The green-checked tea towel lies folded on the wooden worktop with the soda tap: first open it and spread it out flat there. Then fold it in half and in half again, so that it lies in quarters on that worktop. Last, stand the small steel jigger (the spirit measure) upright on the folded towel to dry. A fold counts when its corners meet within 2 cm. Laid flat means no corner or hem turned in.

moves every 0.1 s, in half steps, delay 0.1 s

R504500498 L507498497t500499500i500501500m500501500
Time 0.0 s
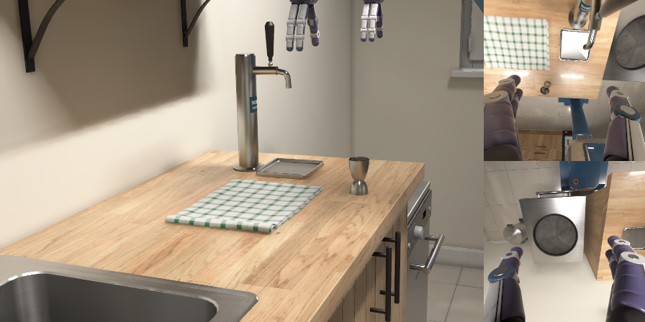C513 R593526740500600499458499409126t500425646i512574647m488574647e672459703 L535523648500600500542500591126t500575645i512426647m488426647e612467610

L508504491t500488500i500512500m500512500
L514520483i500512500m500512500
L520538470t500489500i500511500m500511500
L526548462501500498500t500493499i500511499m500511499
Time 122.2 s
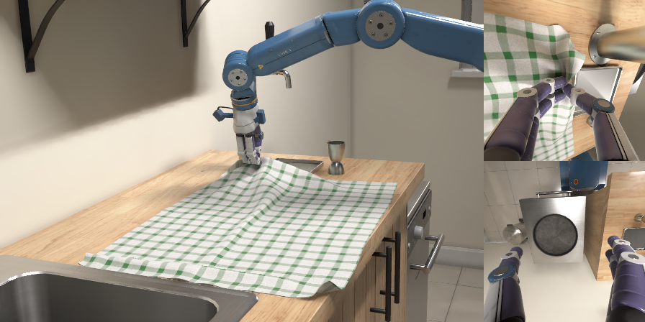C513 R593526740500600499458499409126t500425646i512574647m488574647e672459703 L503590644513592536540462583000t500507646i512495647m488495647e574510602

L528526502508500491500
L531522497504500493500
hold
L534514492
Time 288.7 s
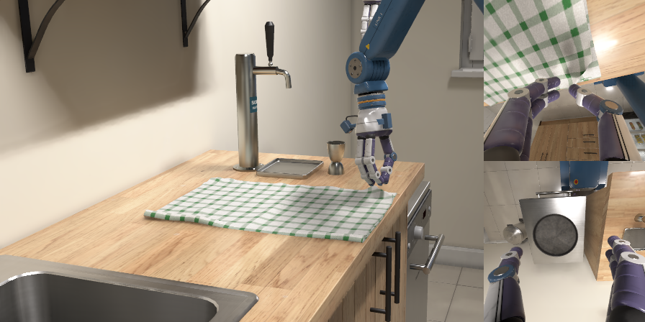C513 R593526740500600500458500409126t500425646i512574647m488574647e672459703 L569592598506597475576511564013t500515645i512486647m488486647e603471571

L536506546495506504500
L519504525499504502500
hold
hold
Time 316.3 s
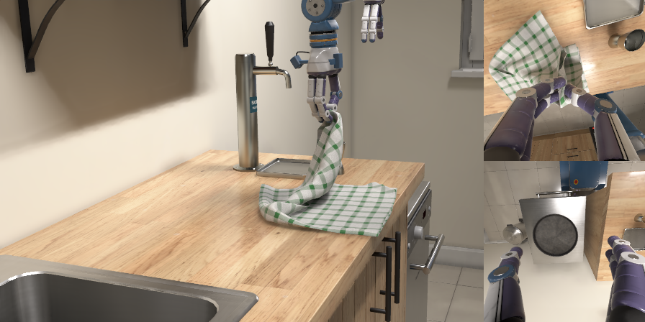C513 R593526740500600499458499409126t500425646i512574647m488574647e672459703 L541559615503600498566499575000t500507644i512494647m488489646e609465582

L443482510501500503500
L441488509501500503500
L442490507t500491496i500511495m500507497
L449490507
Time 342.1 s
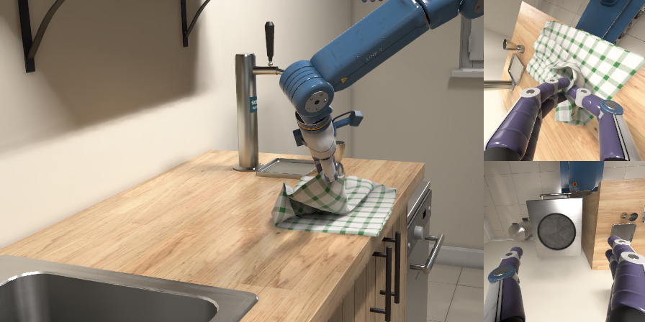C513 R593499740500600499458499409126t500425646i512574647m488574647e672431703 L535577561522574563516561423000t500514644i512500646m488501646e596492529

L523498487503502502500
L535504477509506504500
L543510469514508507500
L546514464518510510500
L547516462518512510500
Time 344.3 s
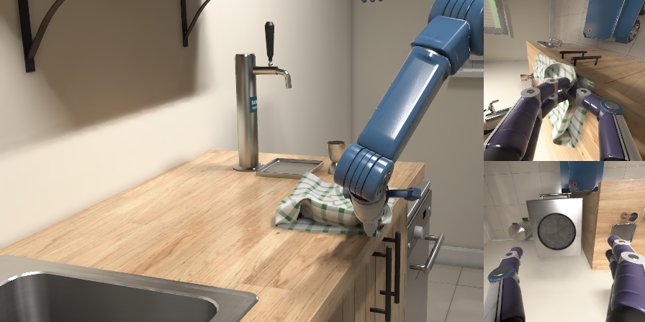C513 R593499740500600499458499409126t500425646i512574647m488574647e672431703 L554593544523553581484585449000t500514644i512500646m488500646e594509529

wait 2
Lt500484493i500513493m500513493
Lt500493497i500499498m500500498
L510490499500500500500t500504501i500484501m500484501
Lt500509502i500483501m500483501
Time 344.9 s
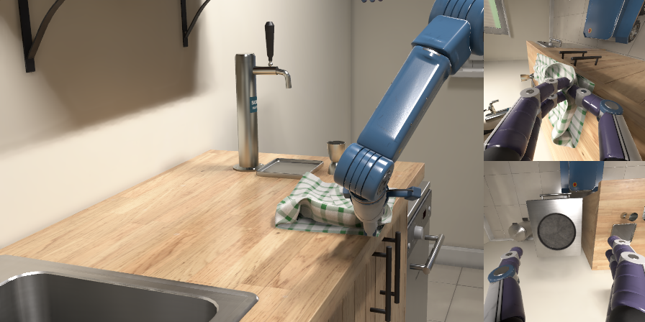C513 R593499740500600499458499409126t500425646i512574647m488574647e672431703 L554593544523553581484585449000t500513643i512499646m488498646e594509529

Lt500511502i500479501m500480500
Lt500507501i500488500m500488500
Lt500502500i500494500m500494500
hold
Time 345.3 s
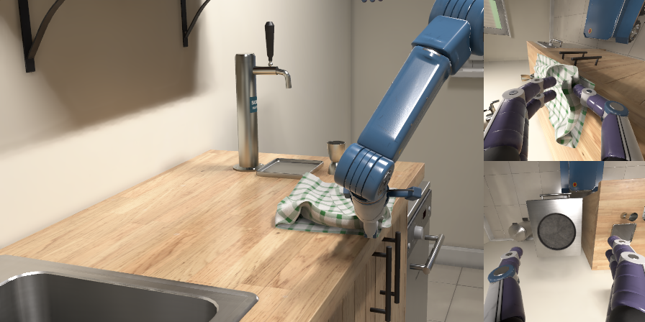C513 R593499740500600499458499409126t500425646i512574647m488574647e672431703 L554593544524553582484585450026t500523645i512479646m488479646e594509529

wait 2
L504484493
L500478486
L497472479
L495468479497498498500
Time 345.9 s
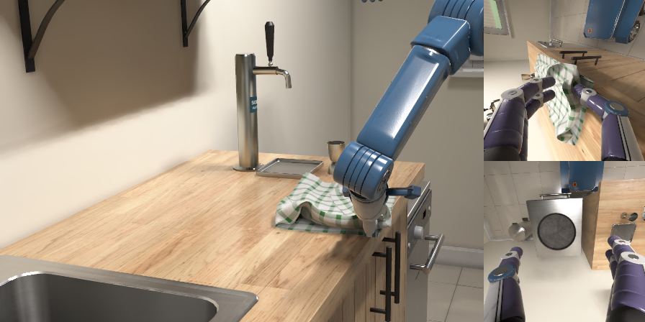C513 R593499740500600499458499409126t500425646i512574647m488574647e672431703 L553592542524553582484585450027t500522645i512478646m488478646e594509530

L490464491490494491500
L482458505481490482500
L473456525470484470500
L466454540461478462500
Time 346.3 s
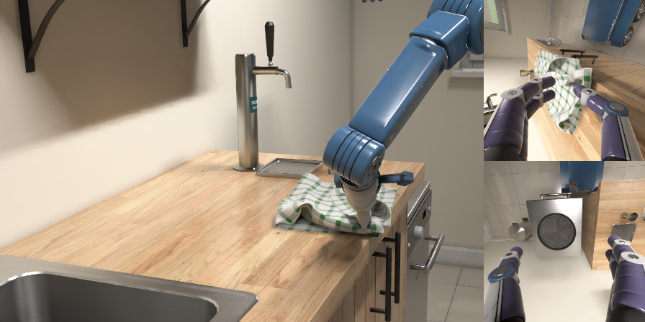C513 R593499740500600499458499409126t500425646i512574647m488574647e672431703 L549586540524557579491582443027t500522645i512478646m488479646e594507529

L465454544456474461500
L464454546455472460500
L471458546455470463500
L479464546456466465500
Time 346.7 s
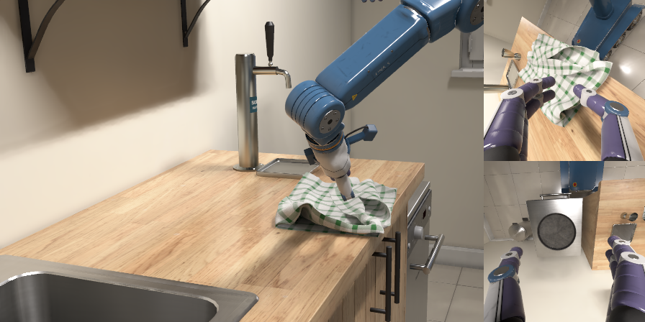C513 R593499740500600499458499409126t500425646i512574647m488574647e672431703 L539579548530571564523560423027t500522645i512478646m488479646e592497532

L491468542457458474500
L500470543457452481500
L505472539457452485500
L506474538454452486500
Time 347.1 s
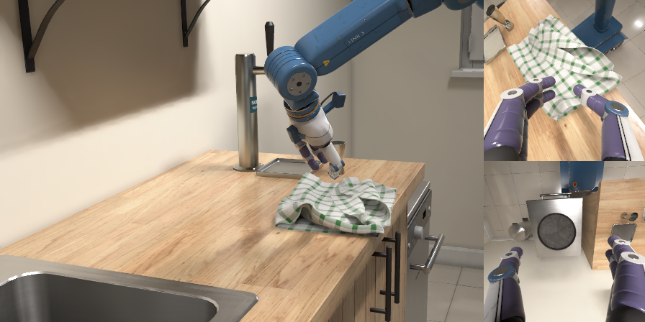C513 R593499740500600499458499409126t500425646i512574647m488574647e672431703 L534574558530582548554527420027t500522645i512478646m488479646e592487534

L505476539456452487500
L502478540457450485500
L505480539458448486500
L509484537462448491500
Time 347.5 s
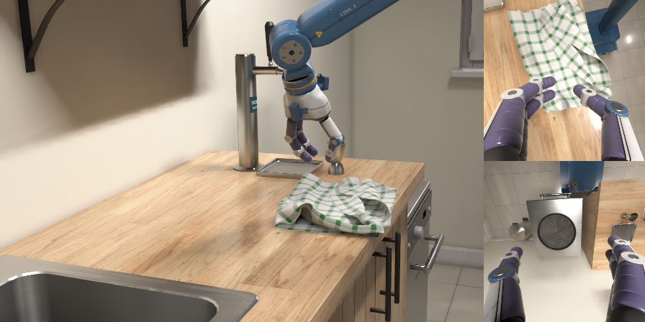C513 R593499740500600499458499409126t500425646i512574647m488574647e672431703 L532570567525593529579498439027t500522645i512478646m488479646e593478538

L515486532468444498500
L521490526473440501500
L526492522476438503500
L526496522477438506500
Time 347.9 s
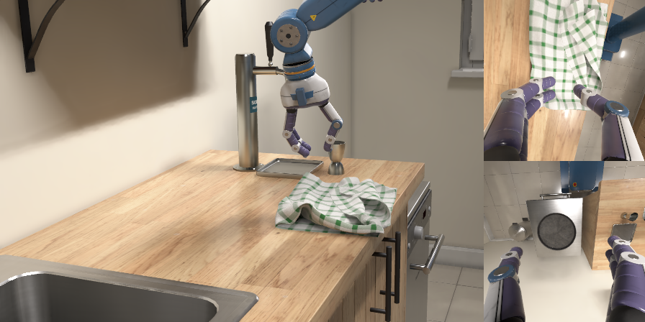C513 R593499740500600499458499409126t500425646i512574647m488574647e672431703 L532569576520597514596484476027t500522645i512478646m488479646e593470544

L525496524477438506500
L525496524477436506500
L524496518482436505500
L520496513487436505500
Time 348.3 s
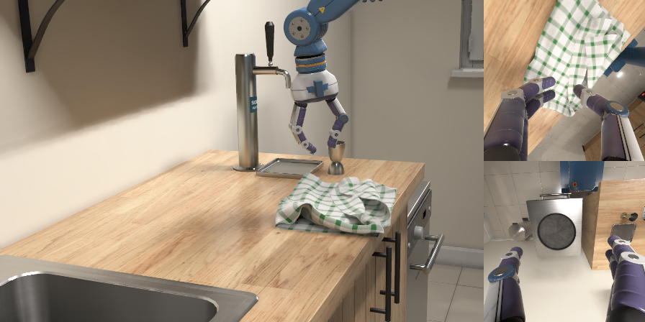C513 R593499740500600499458499409126t500425646i512574647m488574647e672431703 L535569582511599504597489523027t500522645i512478646m488479646e594465547

L519496508491436506500
L518498505496434507500
L518498502498434506500
L516498501497436505500
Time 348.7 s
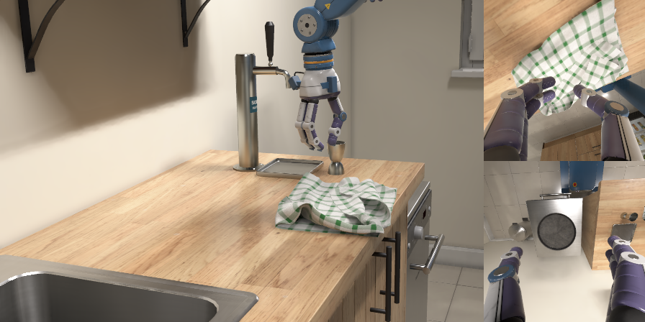C513 R593499740500600499458499409126t500425646i512574647m488574647e672431703 L537569586505600500577496564027t500522645i512478646m488479646e595462549

L515496503497444505500
L514496500497456505500
L512496496499474502500
L511498491500490500500
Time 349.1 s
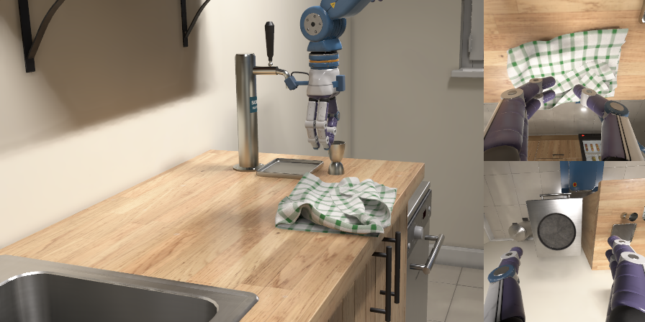C513 R593499740500600499458499409126t500425646i512574647m488574647e672431703 L538569588500600499546500589027t500522645i512478646m488479646e596461549

hold
hold
hold
hold
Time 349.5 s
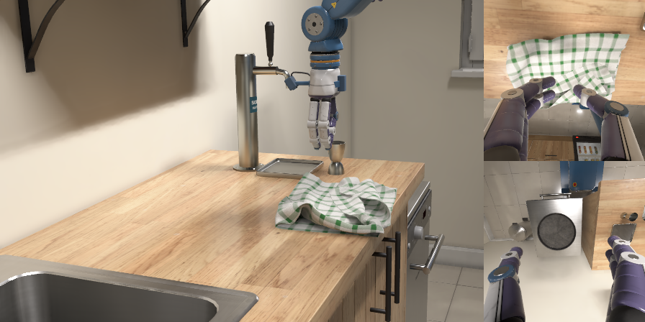C513 R593499740500600499458499409126t500425646i512574647m488574647e672431703 L538569588500600500542500591027t500522645i512478646m488479646e596461549

L501522491498498499500t500513500i500488500m500488500
L491550492500496500500t500520500i500481500m500480500
L481574492500496500500m500482500
L477586492500494500500i500489500
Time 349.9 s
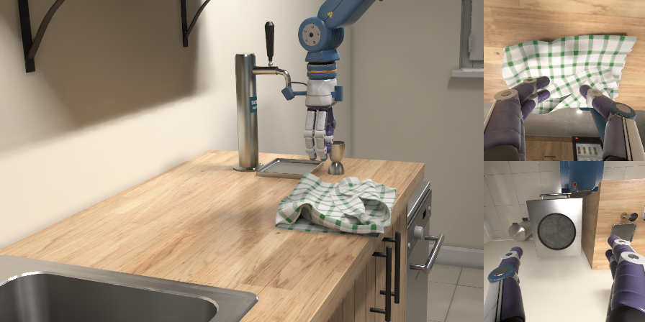C513 R594499740500600499458499409126t500425646i512574647m488574647e672431703 L536576588500600500541500591053t500536645i512466647m488466647e593462552

L478584493500494500500
L483576493
L493560493501496503500
L500542493
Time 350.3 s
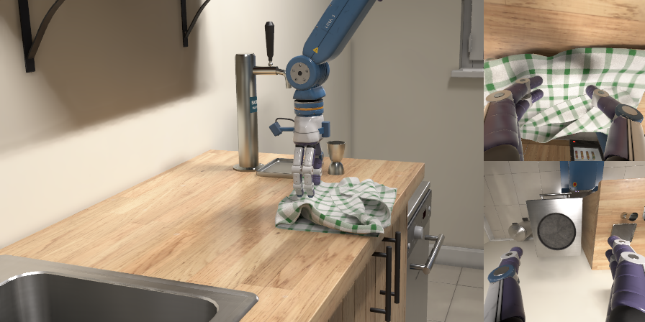C513 R593499740500600499458499409126t500425646i512574647m488574647e672431703 L530594588501600500538500593066t500542645i512459647m488459646e582471563

L506528492
L507518493
L507508493
hold
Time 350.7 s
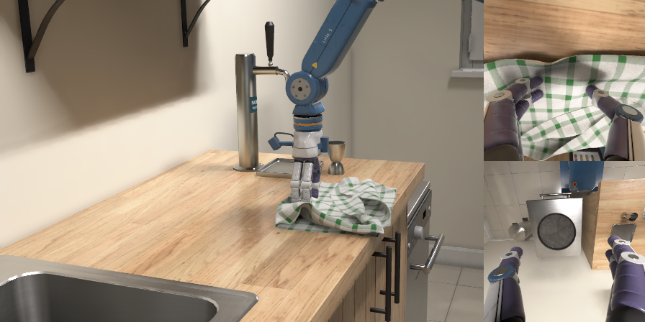C513 R593499740500600499458499409126t500425646i512574647m488574647e672431703 L529600588500600500537500593066t500542645i512459647m488459646e579475567

L508500491498500499500
hold
hold
L494500491t500500501
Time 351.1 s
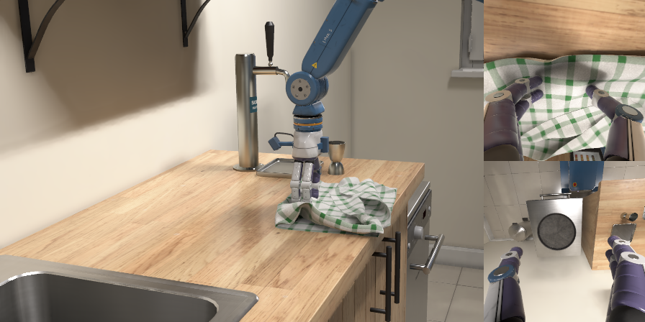C513 R594499740500600499458499409126t500425646i512574647m488574647e672431703 L529600588500600500537500593066t500542645i512459646m488459646e578476567

L481500489m500500501
L467500488
L458500486
L453500488
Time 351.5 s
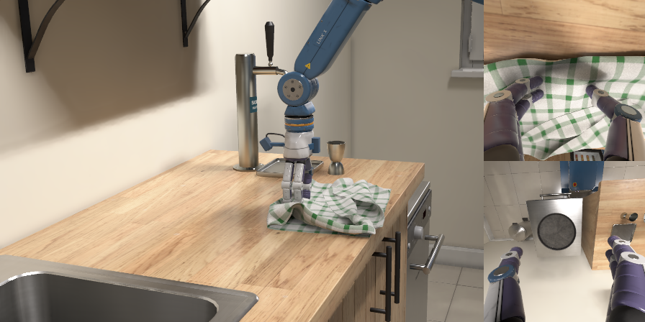C513 R594499740500600499458499409126t500425646i512574647m488574647e672431703 L523600588500600500537500593066t500542646i512459646m488460647e577477570

L455500489
L453500488
L453500488m500498500
L455500489
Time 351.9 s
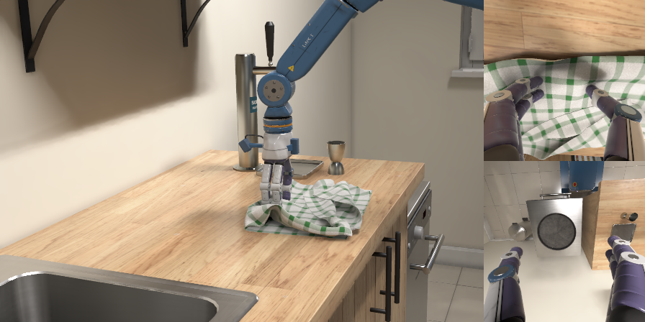C513 R594499740500600499458499409126t500425646i512574647m488574647e672431703 L513600586501600500537500593065t500542646i512460646m488460647e574483575

L456500490
L461500490
L471498490t500500499m500498500
L484488492i500499500
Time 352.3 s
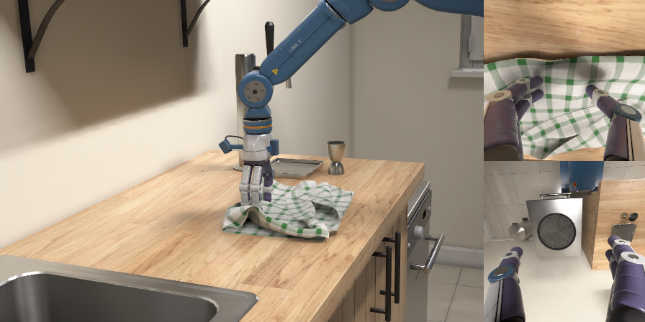C513 R594499740500600499458499409126t500425646i512574647m488574647e672431703 L503600585501600500537500593066t500542646i512460646m488459647e572490579

L496476492
L508456498499504502500m500499500
L520442506499512502500m500501500
L533436522499526502500
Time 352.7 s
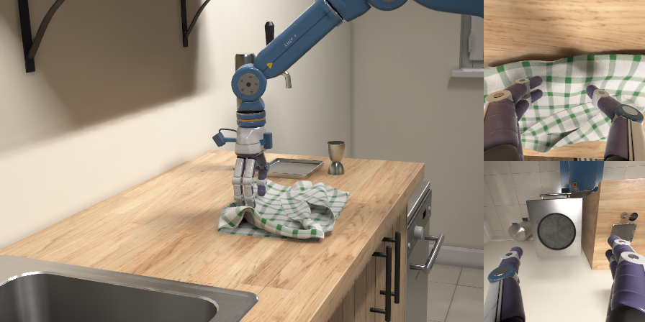C513 R593499740500600499458499409126t500425646i512574647m488574647e672431703 L501594586500600500540500592067t500542645i512459646m488458647e572490580

L543440536500540500500
L549444545498550499500
L550446548498554499500
L546454543498548499500
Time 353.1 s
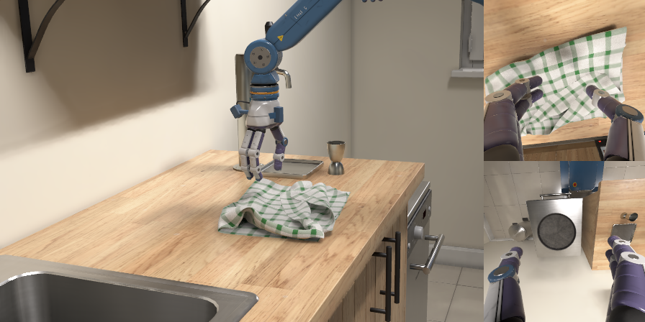C513 R593499740500600499458499409126t500425646i512574647m488574647e672431703 L509582596499600500567500575066t500542645i512459646m488459647e576476579

L536464532498536499500
L525478517499520497500
hold
L504496493500500500500
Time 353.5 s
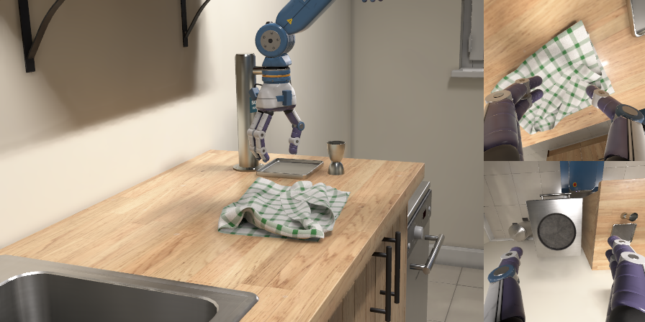C513 R594499740500600499458499409126t500425646i512574647m488574647e672431703 L514576602500600500582500558066t500542645i512459646m488459647e580467581

hold
hold
L511504505497514501500
L519512518494530501500
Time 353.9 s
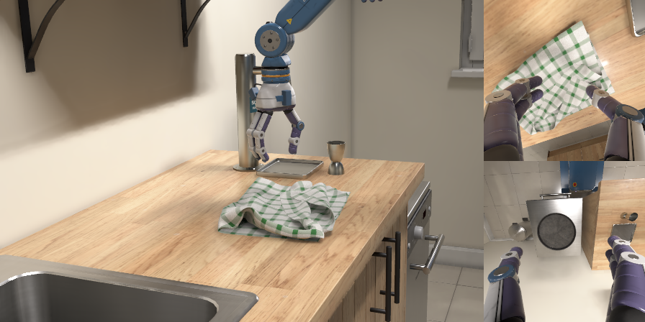C513 R593499740500600499458499409126t500425646i512574647m488574647e672431703 L514577602500600500582501557066t500542645i512459646m488459647e580467581

L524520528490542501500
L524524536489550502500
L528526538489554502500
L528526538487554501500
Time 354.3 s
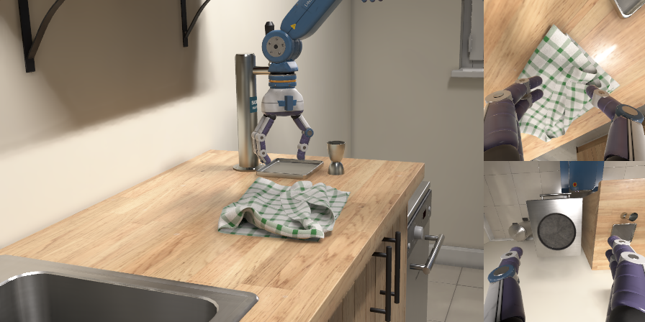C513 R593499740500600499458499409126t500425646i512574647m488574647e672431703 L518581610498600494596504527066t500542645i512459646m488459647e580467589

L528526538488554499500
L526526537488554499500
L522520532488546499500
L519516525491536499500
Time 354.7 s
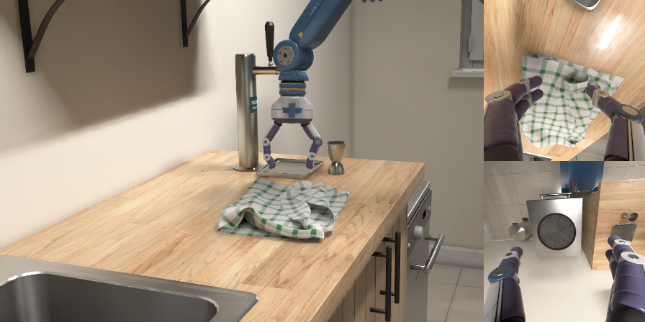C513 R593499740500600499458499409126t500425646i512574647m488574647e672431703 L523587618494599486599504487066t500542645i512459646m488459647e581468602

L514508512496520499500
hold
hold
hold
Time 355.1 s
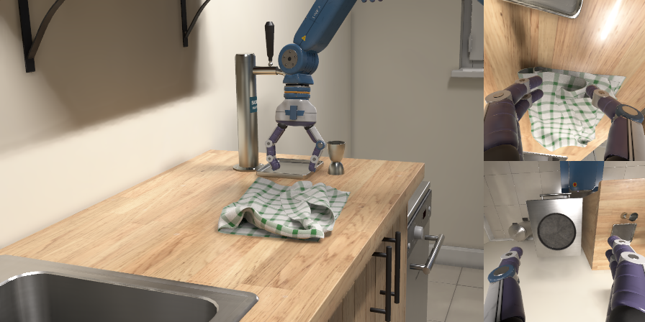C513 R593499740500600499458499409126t500425646i512574647m488574647e672431703 L524589621492598484596503474066t500542645i512459646m488459647e582469607

L502498497
hold
L503494485502500501500t500502500i500498500m500498500
L501488462506500502500
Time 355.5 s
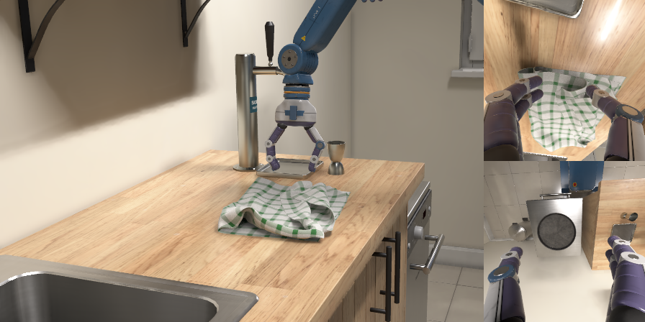C513 R593499740500600499458499409126t500425646i512574647m488574647e672431703 L524589621492598484597503474066t500542645i512459646m488459647e582469607

L501484441509500504500
L500478421511500505500
L500476411512500503500
L501476409512500503500
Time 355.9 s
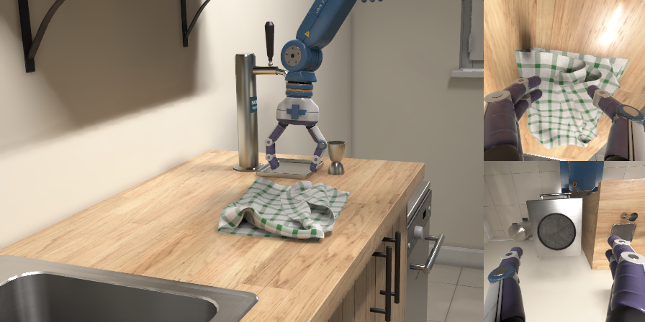C513 R593499740500600499458499409126t500425646i512574647m488574647e672431703 L523586609490599492596508474070t500544645i512457646m488457647e582465593

L503476410511500505500
L505478410509500504500
L507484408506498502500
L508494406504498501500
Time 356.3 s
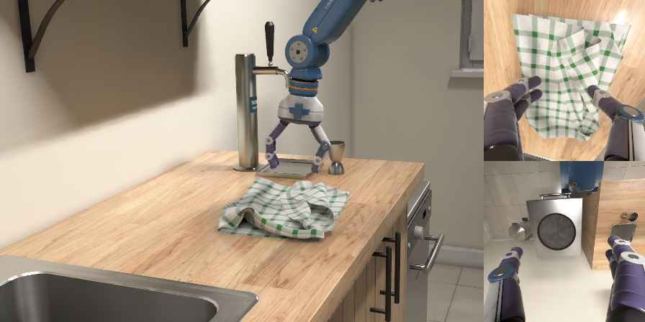C513 R593499740500600499458499409126t500425646i512574647m488574647e672431703 L523582593487599502596513474070t500544645i512457646m488457647e585464566

L509500407
L510502406
L510502406
L512502407
